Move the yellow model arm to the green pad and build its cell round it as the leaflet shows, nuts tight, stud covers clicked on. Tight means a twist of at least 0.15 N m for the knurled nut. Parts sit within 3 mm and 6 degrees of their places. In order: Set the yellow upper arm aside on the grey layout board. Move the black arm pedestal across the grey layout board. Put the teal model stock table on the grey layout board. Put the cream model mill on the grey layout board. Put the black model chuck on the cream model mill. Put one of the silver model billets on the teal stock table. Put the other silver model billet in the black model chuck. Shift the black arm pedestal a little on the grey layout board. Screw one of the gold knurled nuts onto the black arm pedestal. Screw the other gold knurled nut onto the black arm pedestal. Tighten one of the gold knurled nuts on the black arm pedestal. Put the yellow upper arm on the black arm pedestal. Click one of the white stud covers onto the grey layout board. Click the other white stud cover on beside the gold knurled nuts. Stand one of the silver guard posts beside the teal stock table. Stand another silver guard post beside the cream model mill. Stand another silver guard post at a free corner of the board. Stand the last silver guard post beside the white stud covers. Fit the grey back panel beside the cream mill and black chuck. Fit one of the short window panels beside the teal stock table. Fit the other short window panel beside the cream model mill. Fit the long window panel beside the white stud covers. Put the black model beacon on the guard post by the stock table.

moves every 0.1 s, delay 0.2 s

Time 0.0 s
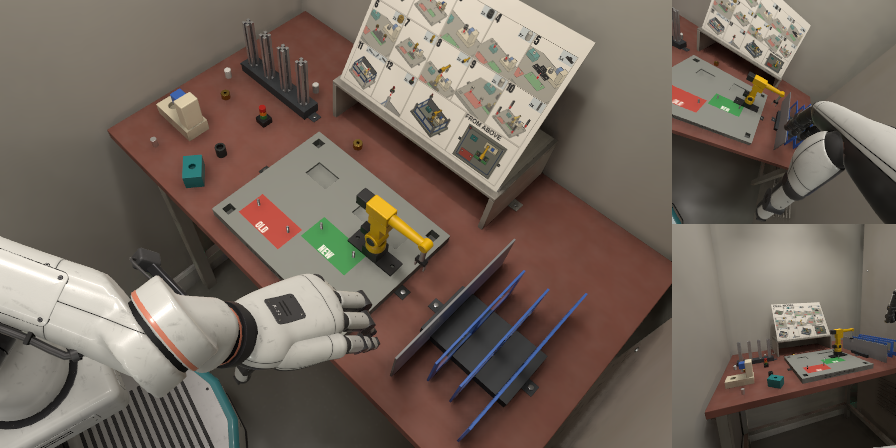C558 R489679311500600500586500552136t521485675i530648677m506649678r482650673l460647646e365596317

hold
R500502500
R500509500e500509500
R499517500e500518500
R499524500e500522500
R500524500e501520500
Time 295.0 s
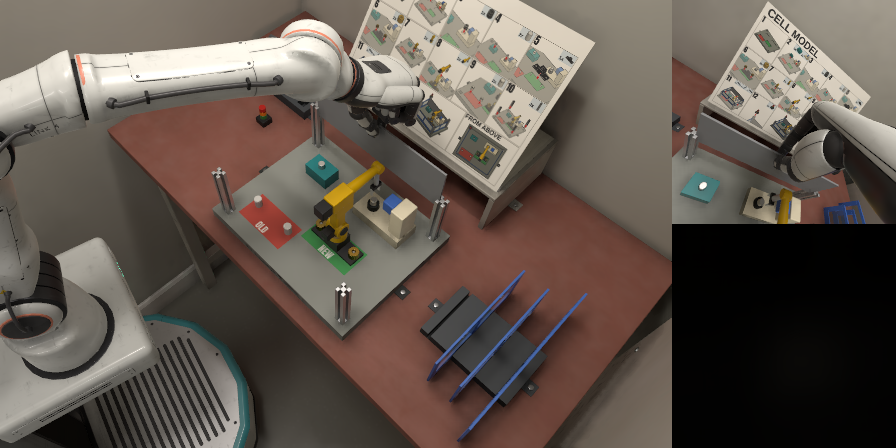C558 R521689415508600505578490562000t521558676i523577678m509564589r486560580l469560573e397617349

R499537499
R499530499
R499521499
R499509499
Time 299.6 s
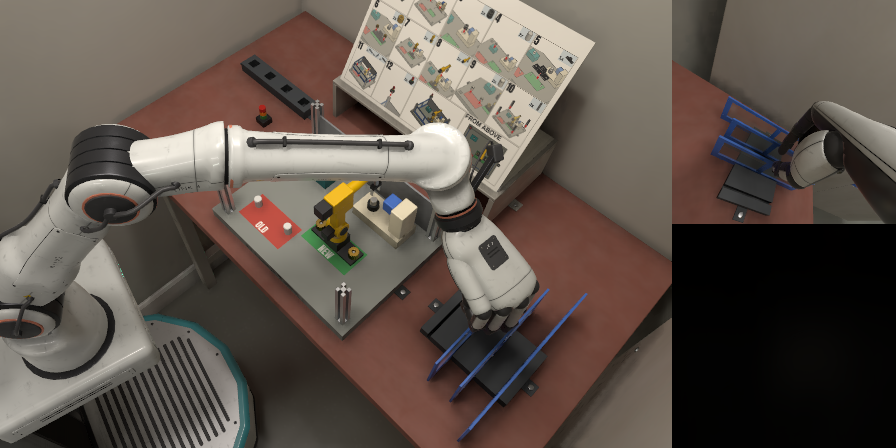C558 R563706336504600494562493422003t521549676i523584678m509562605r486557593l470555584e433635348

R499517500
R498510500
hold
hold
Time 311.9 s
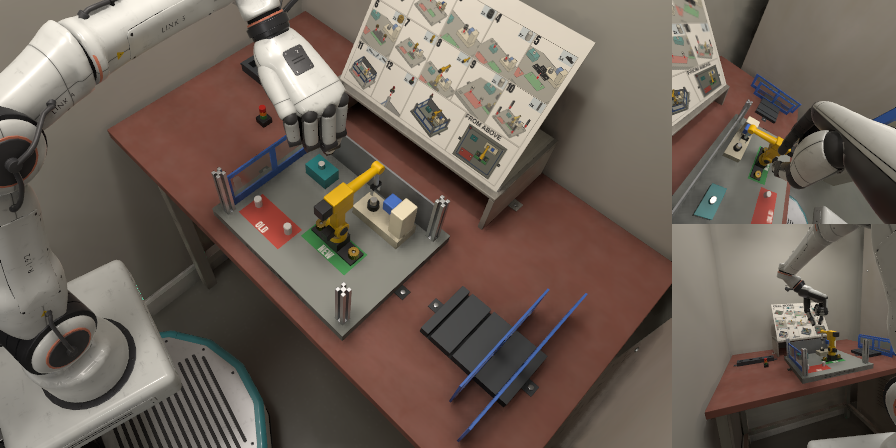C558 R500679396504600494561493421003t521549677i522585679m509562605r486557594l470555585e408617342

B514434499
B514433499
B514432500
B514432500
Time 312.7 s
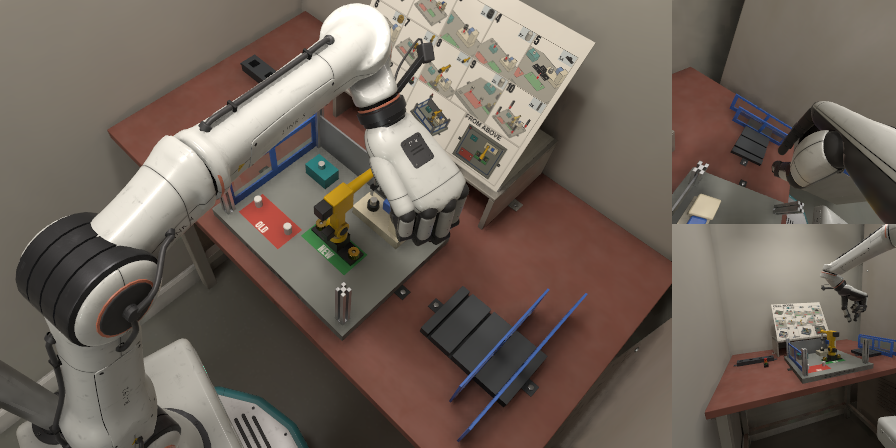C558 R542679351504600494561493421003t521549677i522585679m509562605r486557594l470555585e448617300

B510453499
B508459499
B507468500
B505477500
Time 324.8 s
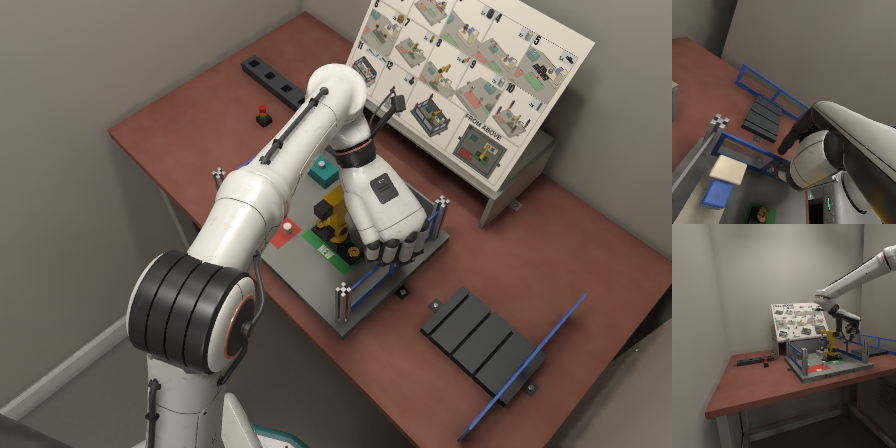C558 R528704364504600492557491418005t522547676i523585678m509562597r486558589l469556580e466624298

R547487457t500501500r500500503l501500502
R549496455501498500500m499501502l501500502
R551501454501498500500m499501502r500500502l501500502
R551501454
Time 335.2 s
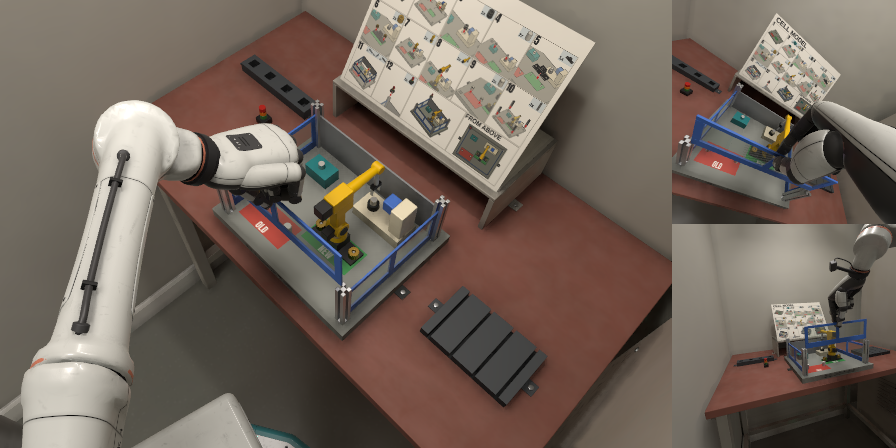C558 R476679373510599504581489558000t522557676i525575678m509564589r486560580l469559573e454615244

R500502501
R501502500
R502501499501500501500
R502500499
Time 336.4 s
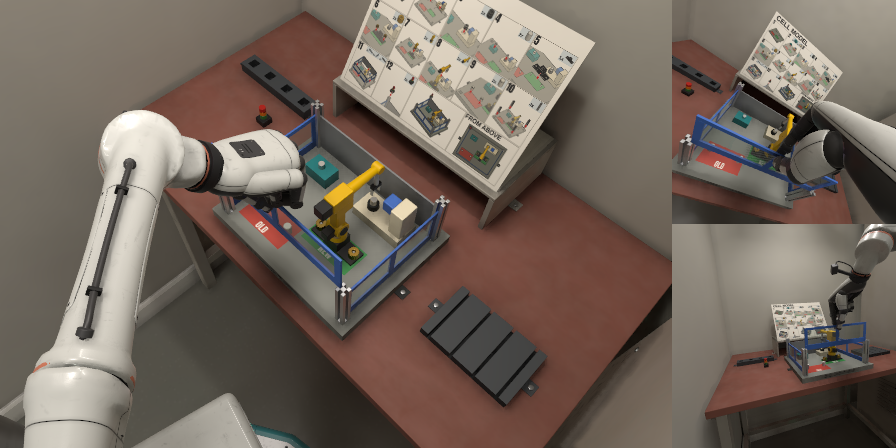C558 R476682373509599506581490558000t523557676i525575678m509564589r486560580l469559573e453615243

hold
R500501499
R501512499
R501525499
R501535498
R500539498
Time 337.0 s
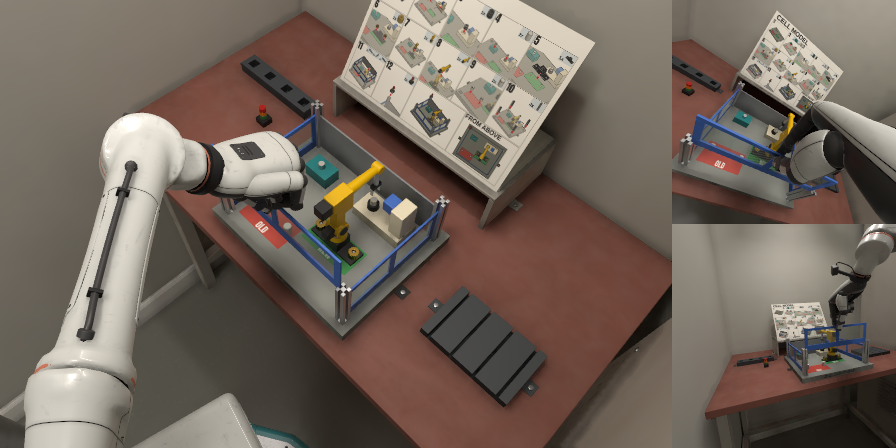C558 R476685373509599505581490558000t523557676i525575678m509564589r486560580l469559573e453615243

R500539498501501500500
R500538498
R501530499
R501520499
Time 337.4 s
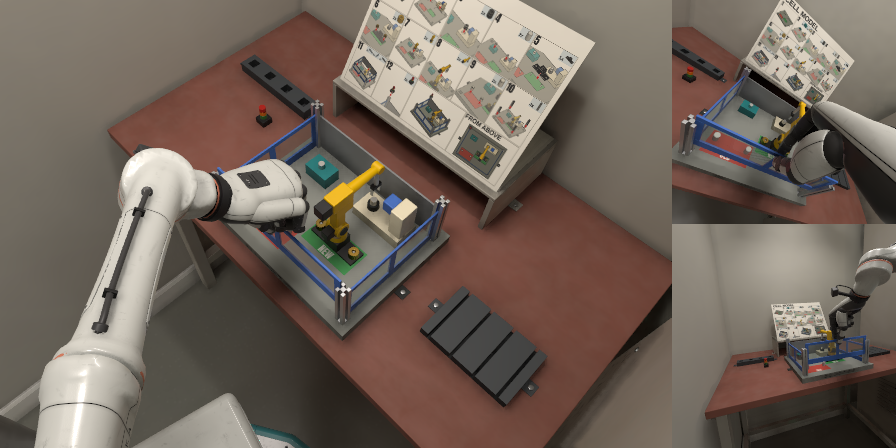C558 R476704373509599505581490557000t523557676i525575678m509564589r486560580l469559573e453614247

R500509498
R500502498
hold
hold
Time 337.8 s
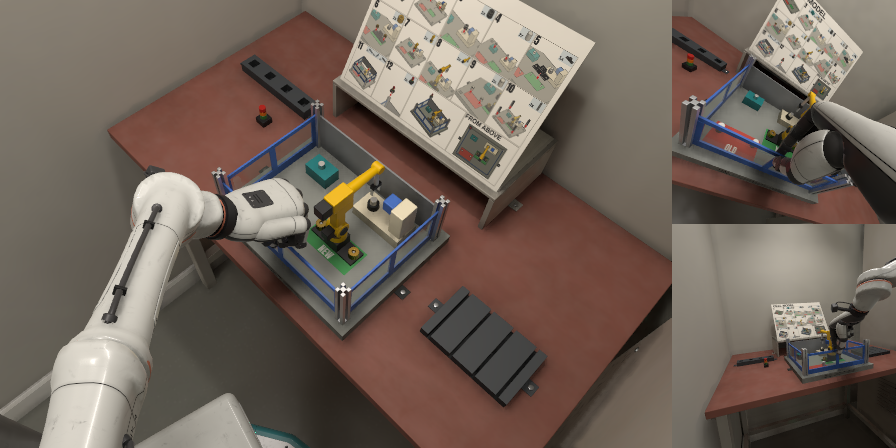C558 R476710373509599506581489557000t523557676i525575678m509564589r486560580l469559573e453614249

Rt503510497i501490496
R501499499t499500500i500499500
Rt500499500i500501500
Rt500499500i500502500
Rt501498500
R500499499t501498500i500502500
R500498499t500490500i498510500m500499506r500499502l501498503
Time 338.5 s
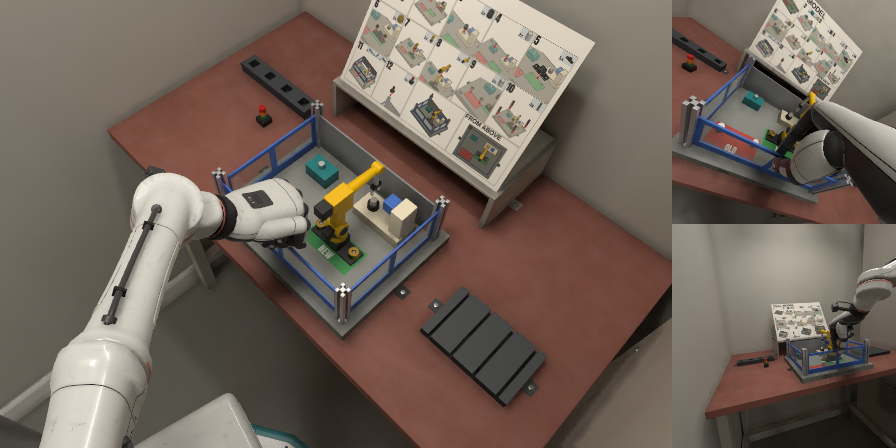C558 R476710373509599506581490557000t523554676i525578678m509564589r486560580l469559573e453614249

R500494500t499489500i497512500r500497509l501497505
R501482500t499492500m499498511l501497508
R500469503m499500506r500499505l500499505
R498460516499499501500m499501506r500500503
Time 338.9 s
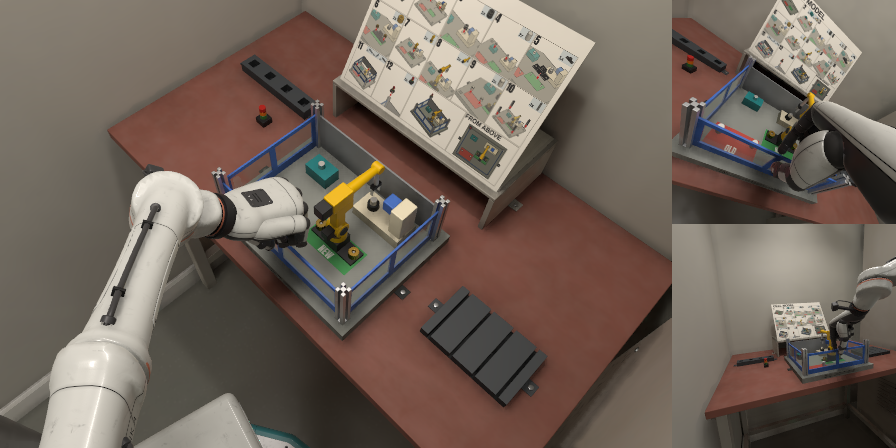C558 R476705373509599506581489557011t522544676i522590678m509562598r486557588l470556579e453614247

R496461534499498501500m500500503r500500503l500500502
R494480551499498501500m500500503l501500502
R492501561499498501500m500500503r500500503l501500502
R491513565499497501500m500500503r500500503l501500502
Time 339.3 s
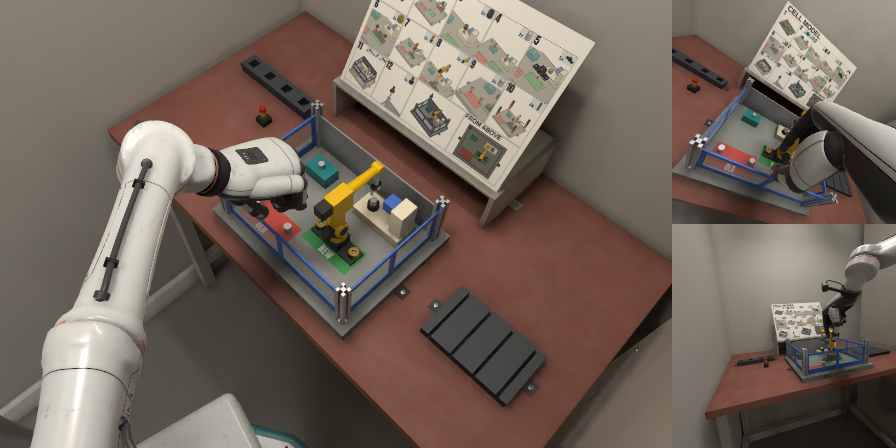C558 R474692386507600505580491559012t522543676i522591678m509562602r486557591l469556582e452613258

R491515567500497502500m500500503l500500502
R491516564501497502500
R491516565502497501500
R491516565502497501500
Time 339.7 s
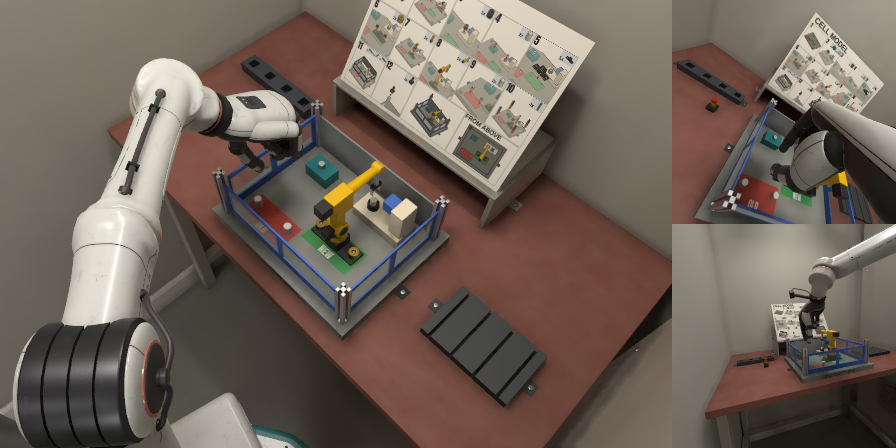C558 R470699415505600502578495562012t522543676i522591678m509562605r486557594l469556584e450618287

R491516566501497502500
R492515561
R492514557502498501500
R493513550502498501500
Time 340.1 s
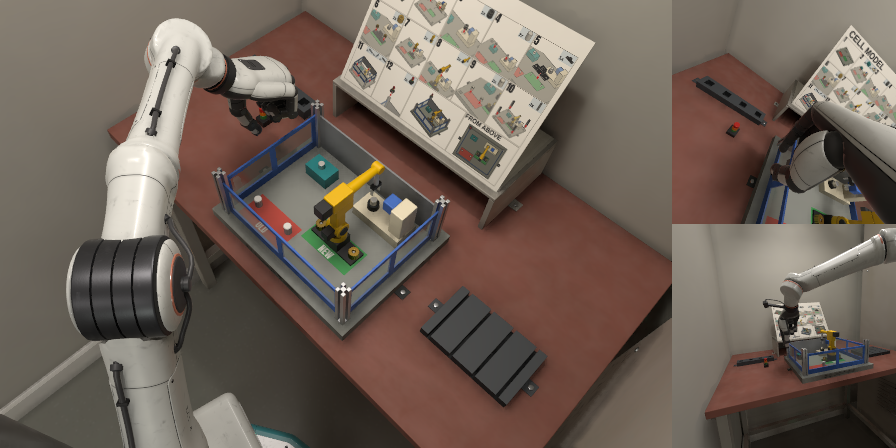C558 R466706445503600500576498565012t522543676i522591678m509562605r486557594l469556584e449632313

R494515545
R495517539502499501500
R496520526
R498520513502499500500
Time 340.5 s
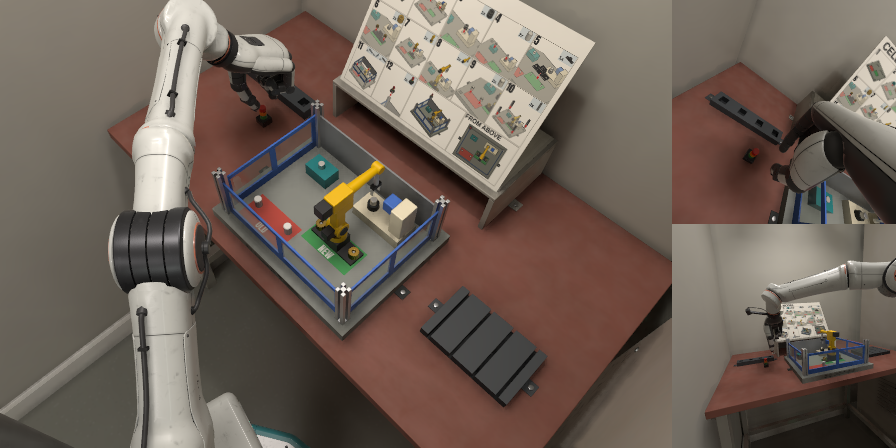C558 R463713463501600500575499567012t522543676i522591678m509562605r486557594l469556584e447652332

R499513504
hold
hold
hold
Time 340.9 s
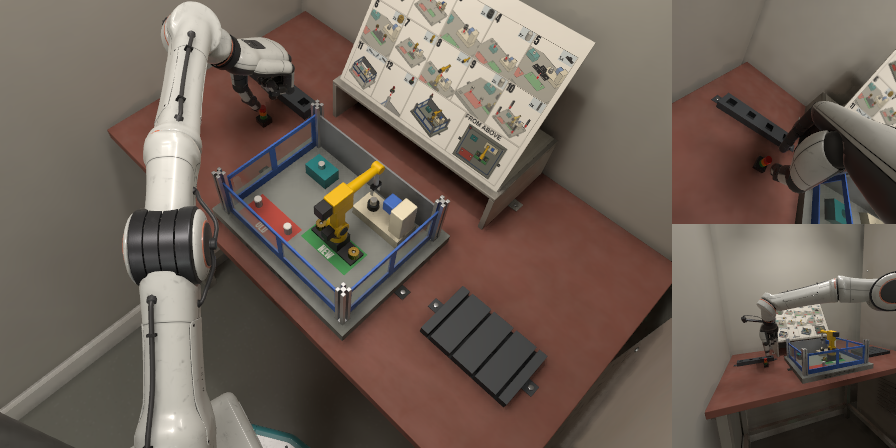C558 R463718466502600501574498567012t522543676i522591678m509562605r486557594l469556584e447656335

hold
R500499499
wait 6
R499498498
hold
hold
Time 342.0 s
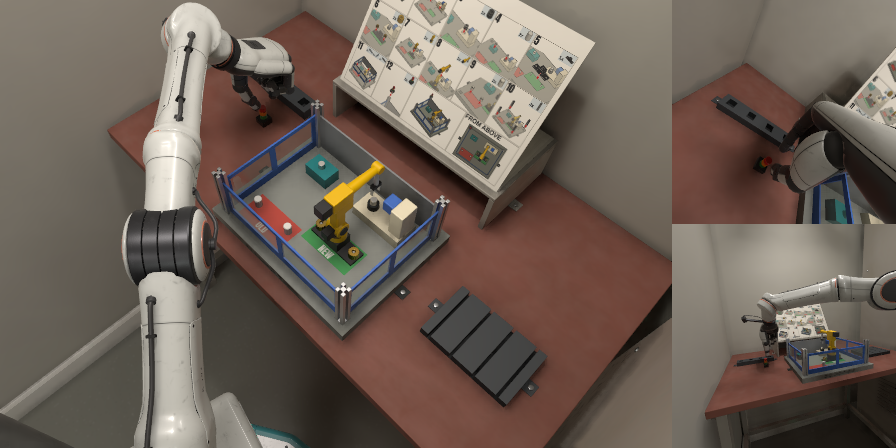C558 R463718466502600502574498567012t522543676i522591678m509562605r486557594l469556584e447655335

hold
R496509502
R492518505
R493524504
R497520501
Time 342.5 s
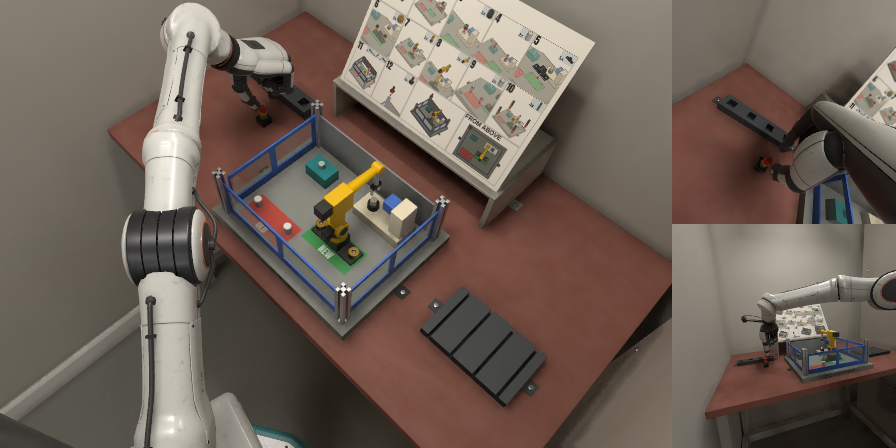C558 R461722467501600501574498567012t522543676i522591678m509562605r486557594l469556584e446658336

R500511498
hold
hold
hold
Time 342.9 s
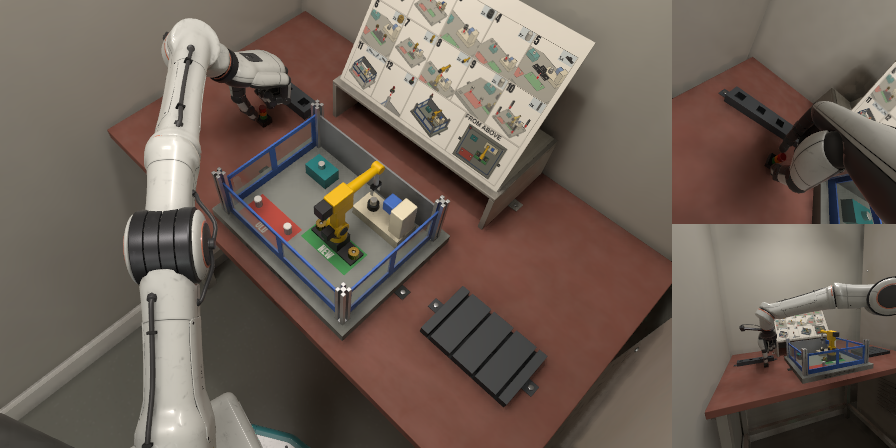C558 R460728467502600502574498567012t522543676i522591678m509562605r486557594l469556584e446659337

Rt500501501i500497500
Rt499503501i500495500
Rt499504500i500494500
Rt499506500i500494500
Rt500506500i500494500
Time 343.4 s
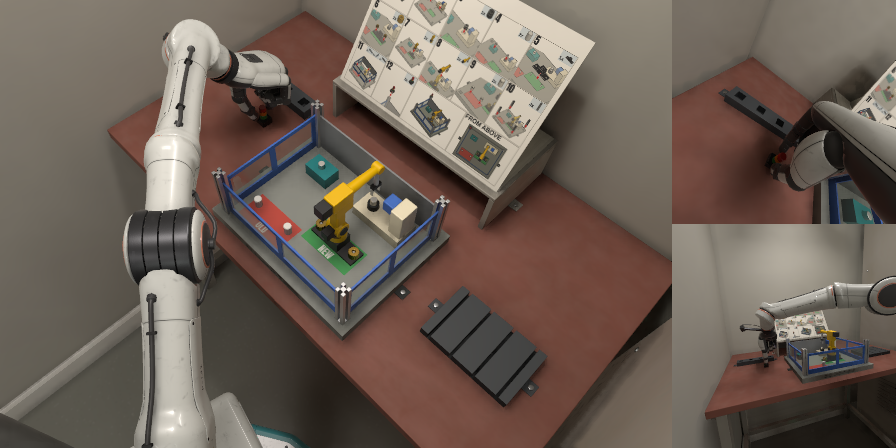C558 R460728467502600502574498567006t521546677i522586678m509562605r486557594l469556584e446659337

Ri501494500
Rt501503499i501496499
Rt501508497i501491497m500500497r500500497l501500498
Rt501514495i502486495m500499495r500500496l501501496
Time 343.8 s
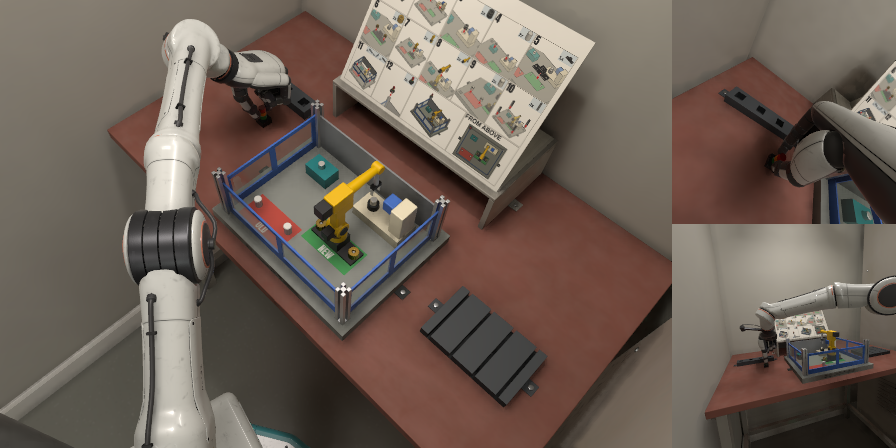C558 R460727467502600502574498567002t521549677i523583679m509562605r486557594l469556584e446659337

Rt501516495i502486495r500500496
R500496499t502516495i503485495m500500495r500500496l501501496
R501487498m500500495r500500496l501501497
R504476496r500500496l500501497
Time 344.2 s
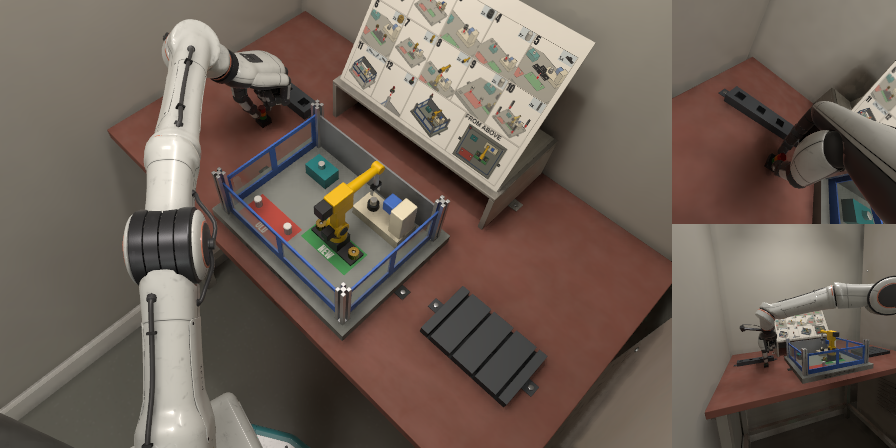C558 R460727467502600502574498567000t521550676i523581678m509562600r486558589l470557580e446659337

R514464489t501513496i501487495m500500496r500501496l500501497
R524454482t501509498i501491497m500500496r500501496l500501497
R532449477500499500500t501508498i501492498m500500496r500501496l500501497
R536450474t501510497i502491497m500500496r499501496l500501497
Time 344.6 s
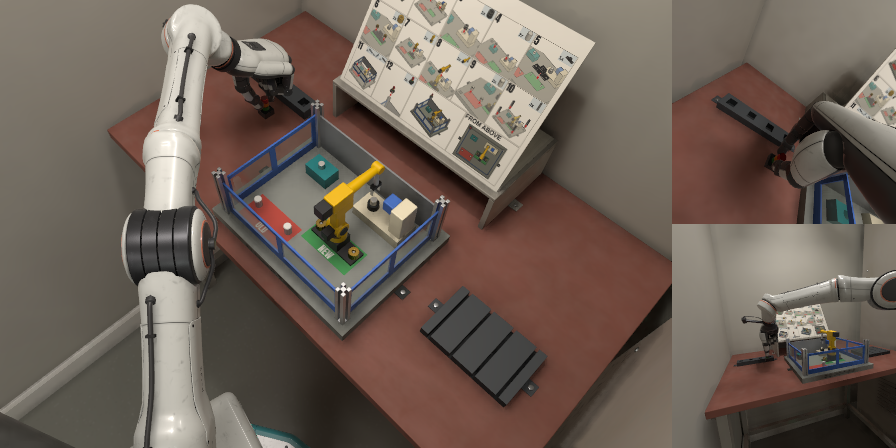C558 R468710462502600502574497567001t521549677i523582678m509562594r486558583l470558575e449652332

R537451473t501512497i501489497m500501496r499501497
R537452473500499501500t501513496i501487496r499502498
R535457475t501514496i502486495m500502498l500500499
R534464477t502516495i503484494r500502499
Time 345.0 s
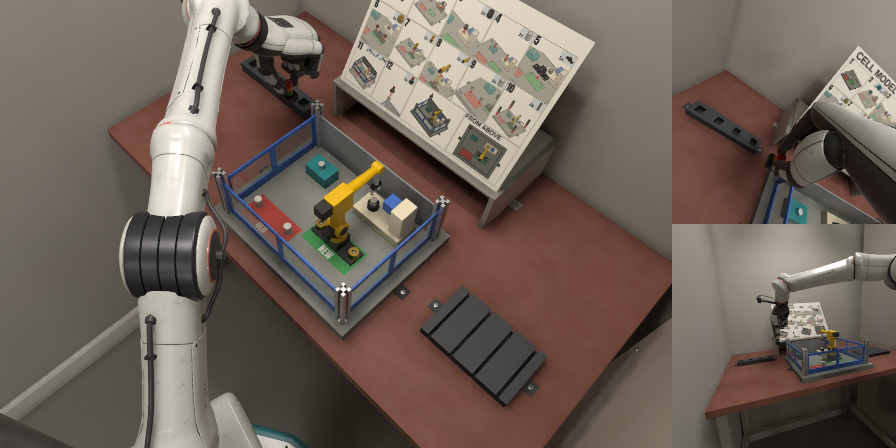C558 R484690452501600503573497569001t521550677i522582679m509563590r486560580l469559573e455639321

R522484483
R512503490499500499500i502485495
R504508496
hold
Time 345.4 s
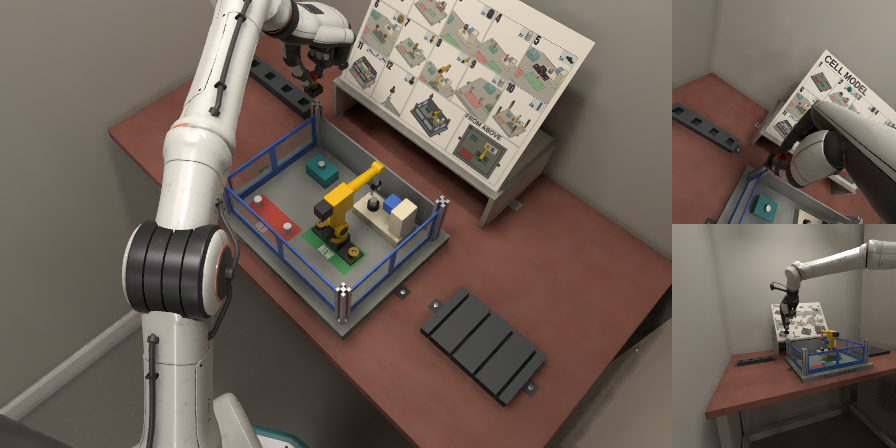C558 R492685446501600502573498569002t521550677i523581678m509564589r486561580l469559572e459634315

hold
hold
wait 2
R500500498
R500502498500500501500
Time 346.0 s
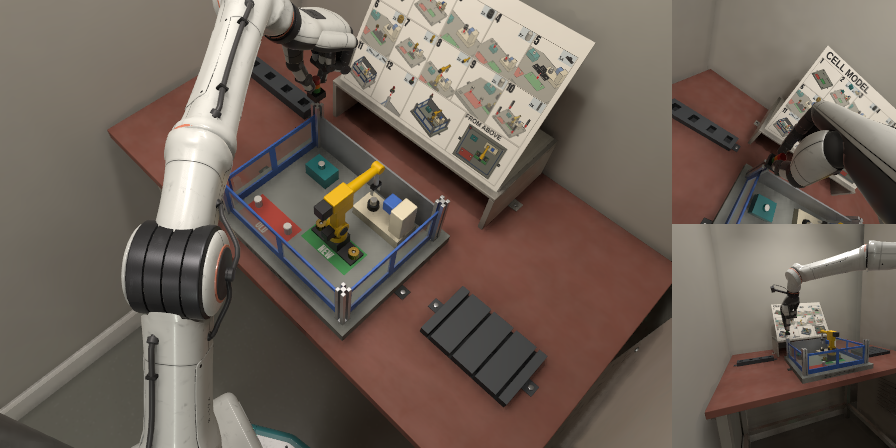C558 R492686446502600502573497569001t521550677i522582678m509564589r486561580l469559572e459634315

R501504499
R501504499
R501504499501500501500
R501504499
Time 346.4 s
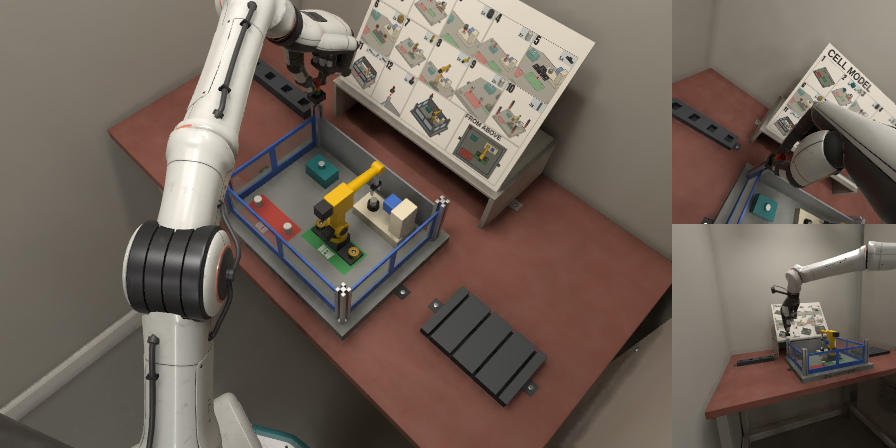C558 R493688446500600502573498569001t521550677i522582678m509564589r486561580l469559572e459634315

R501505499500500501500
R500505499
R501504499
R501504499
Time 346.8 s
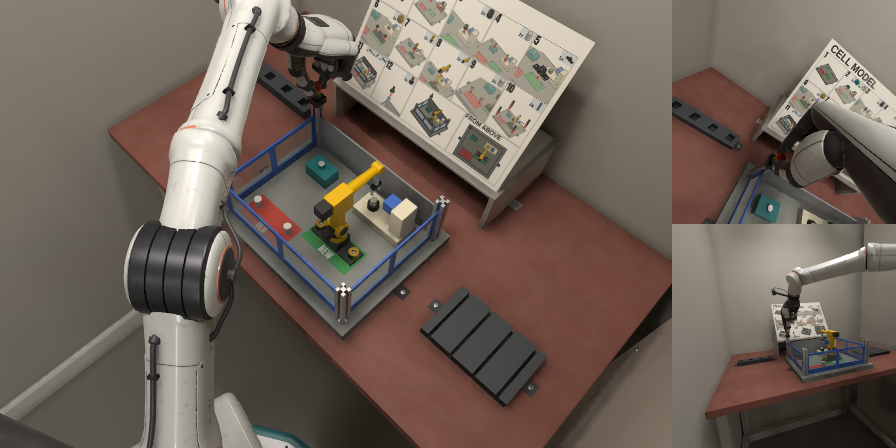C558 R493690446499600502573499569001t521550677i522582678m509564589r486561580l469559572e459634315

R500504498
R499504498
R499504499
R500505499
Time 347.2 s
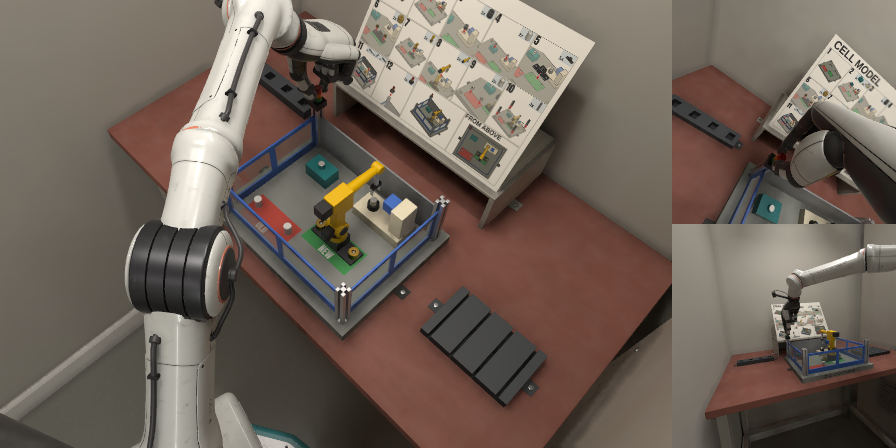C558 R493693446499600502573499569001t521550677i522582678m509564589r486561580l469559572e459634315

R500505498
R500502498
hold
hold
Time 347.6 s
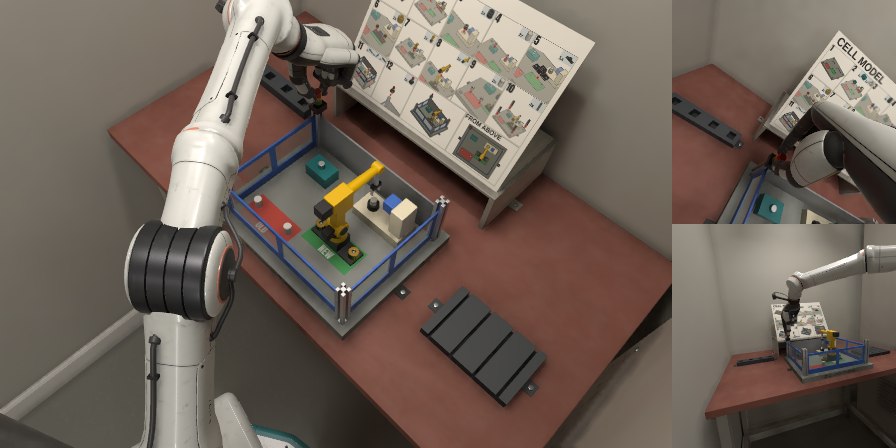C558 R493694446499600502573499569001t521550677i522582678m509564589r486561580l469559572e459633315

Rt501509497i502490497
R500499498t500502500i500498500
Rt500499500i500501500
Rt500499500i499502500
Rt500498499
R500499499t500498500i499503500
R500498499t500493500i499508499m500498504r500498503l501498503
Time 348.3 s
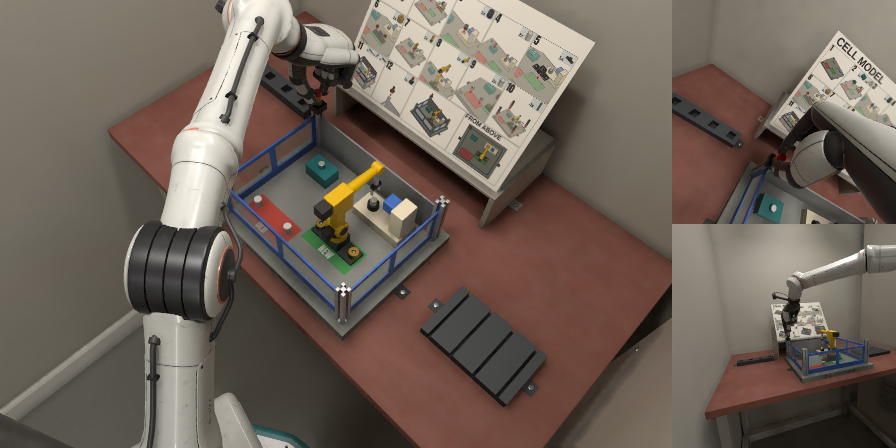C558 R493694446499600502573499569005t521548677i522584679m509564589r486561580l469559572e459633315

R500494499t500488500i499513499m500499505r500496505l500498505
R500482499t500484500i499516500m500498510r500497509l501497508
R498470496t500483500i499517500m500500507r500499506l501498507
R491464481t500489500i500511500r500500504l501500504
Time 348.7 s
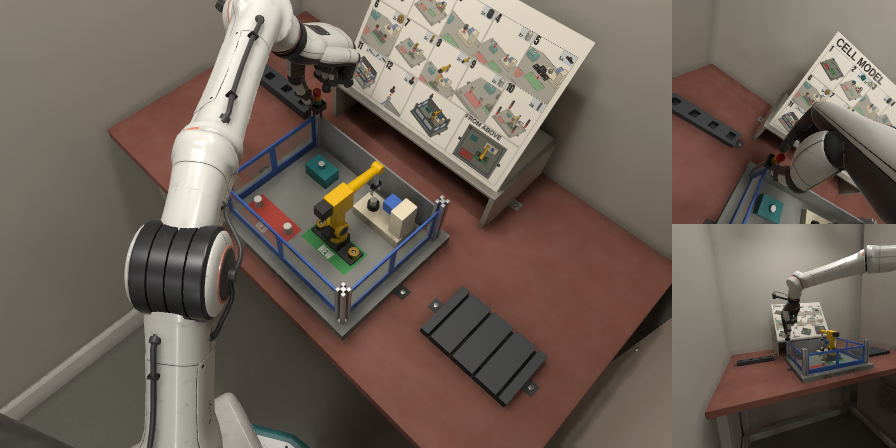C558 R493690446499600502573499569025t521534677i521599678m509562597r486557587l469556579e459634315

R482464465t500495500m499500503r500500503l501500502
R475467452500499500500m499499506r500500503l500500503
R473476447498499500500r500500503
R475482449m500500503r500500503l500500502
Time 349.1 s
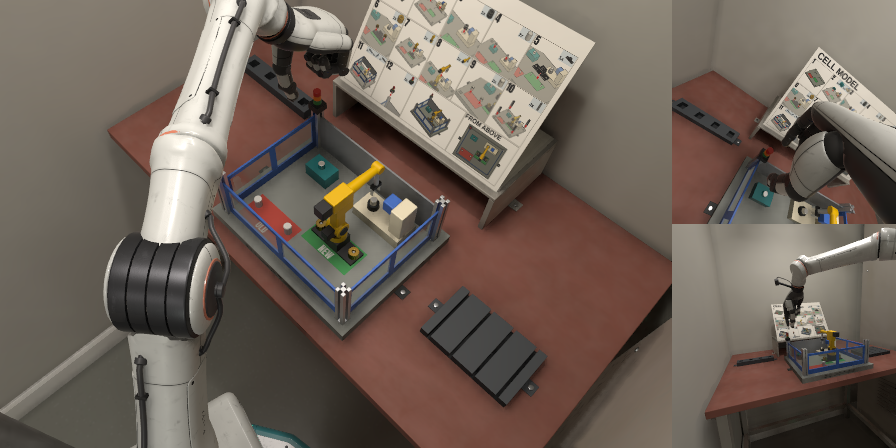C558 R485676431499600503572499569037t521526677i521607678m509562603r486557591l469556583e456624302

R477485455498500500500m500500501l501500501
R483489466
R488493476498500500500r500500501
R494497487
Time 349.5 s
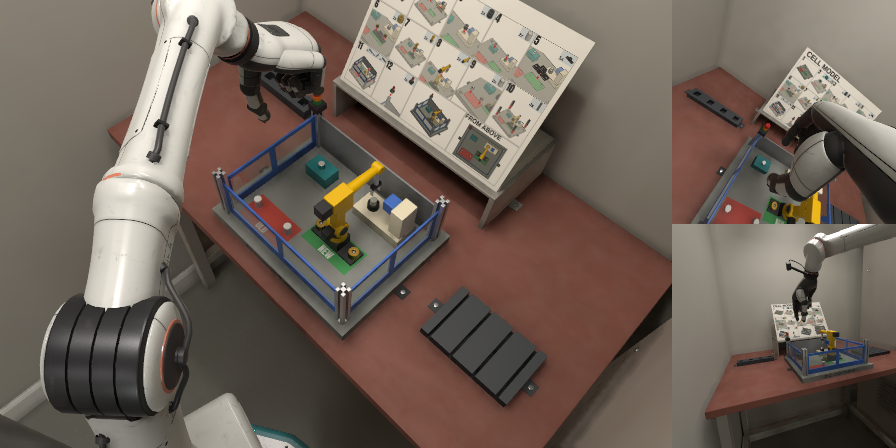C558 R477670415500600503572498569037t521526677i521607678m509561605r486557593l470556584e453617283

hold
R500500499
hold
hold
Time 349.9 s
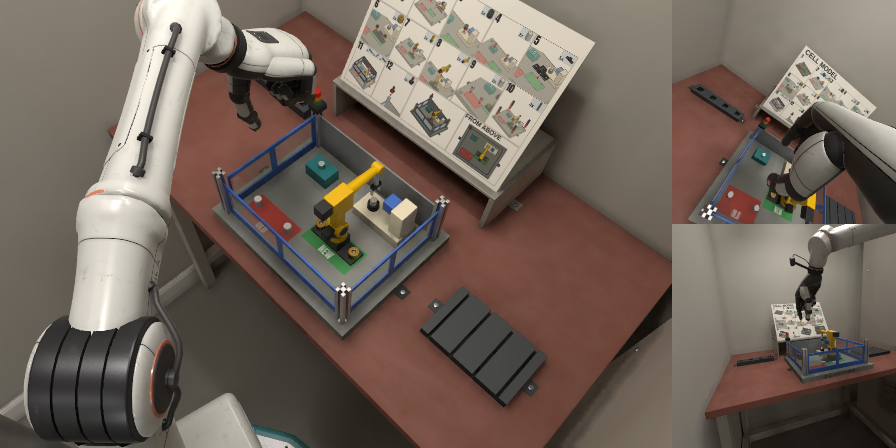C558 R475670412500600501572499569037t521526677i521607678m509561605r486557594l470556584e453616281

hold
hold
hold
hold
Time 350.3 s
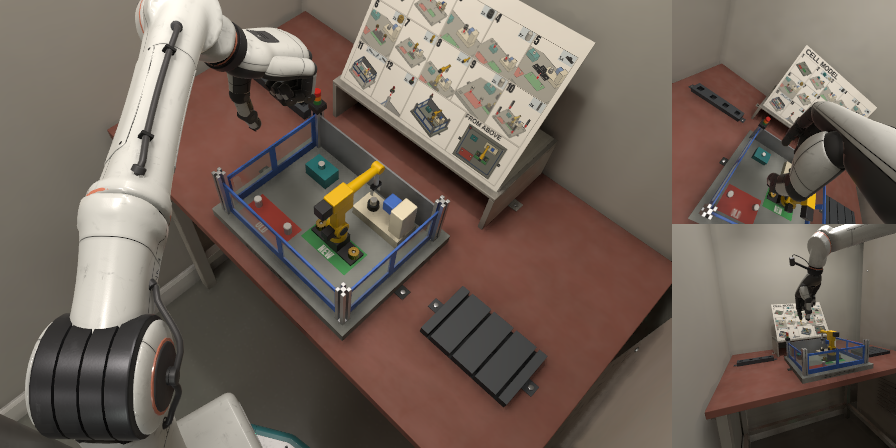C558 R475670412500600501572500569037t521526677i521607678m509561605r486557594l470556584e453616281

hold
hold
hold
hold
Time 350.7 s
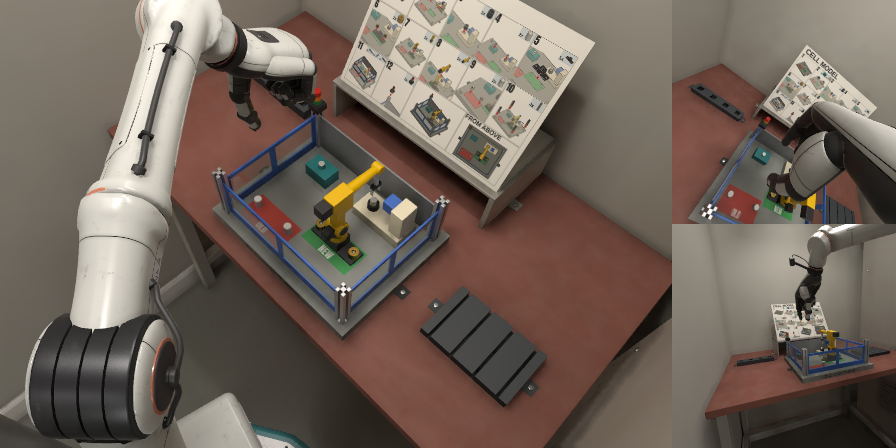C558 R475670412500600501572500569037t521526677i521607678m509561605r486557594l470556584e453616281

done
